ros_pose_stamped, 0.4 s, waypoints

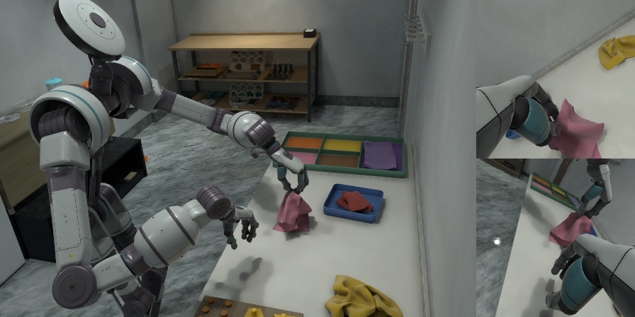R 543 -154 111, 0 0 -100, 53 85 0, 37, tips 21 29 153, 30 87 155, 5 87 155. L 698 86 167, 0 0 -100, -100 7 0, 0, tips 22 -54 150, 29 -73 154, 6 -72 153. Base. Camera 842 -1306 1024, -21 87 -45, 98 20 -7
right_pose: {position: {x: 0.5434, y: -0.1545, z: 0.1107}, orientation: {x: 0.273, y: 0.962, z: -0.001, w: 0.001}}
right_gripper: {position: 0.0372}
right_thumb: {thumb_x: 0.0209, thumb_y: 0.0293, thumb_z: 0.1533}
right_index: {index_x: 0.0297, index_y: 0.0867, index_z: 0.1547}
right_middle: {middle_x: 0.0055, middle_y: 0.0871, middle_z: 0.1547}
left_pose: {position: {x: 0.6981, y: 0.0856, z: 0.1669}, orientation: {x: 0.682, y: -0.732, z: 0.001, w: 0.001}}
left_gripper: {position: 0.0000}
left_thumb: {thumb_x: 0.0215, thumb_y: -0.0540, thumb_z: 0.1498}
left_index: {index_x: 0.0287, index_y: -0.0729, index_z: 0.1541}
left_middle: {middle_x: 0.0055, middle_y: -0.0721, middle_z: 0.1526}
base: {forward: 0.0000, left: 0.0000, turn_left: 0.000}

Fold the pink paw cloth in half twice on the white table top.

right_pose: {position: {x: 0.5431, y: -0.1543, z: 0.1110}, orientation: {x: 0.273, y: 0.962, z: -0.001, w: 0.001}}
right_thumb: {thumb_x: 0.0210, thumb_y: 0.0292, thumb_z: 0.1534}
right_index: {index_x: 0.0296, index_y: 0.0868, index_z: 0.1547}
right_middle: {middle_x: 0.0055, middle_y: 0.0868, middle_z: 0.1547}
left_pose: {position: {x: 0.6954, y: 0.0791, z: 0.1450}, orientation: {x: 0.683, y: -0.731, z: 0.000, w: 0.001}}
left_thumb: {thumb_x: 0.0246, thumb_y: -0.0742, thumb_z: 0.1407}
left_index: {index_x: 0.0295, index_y: -0.0540, index_z: 0.1468}
left_middle: {middle_x: 0.0062, middle_y: -0.0663, middle_z: 0.1499}
base: {forward: 0.0000, left: -0.0001, turn_left: 0.000}
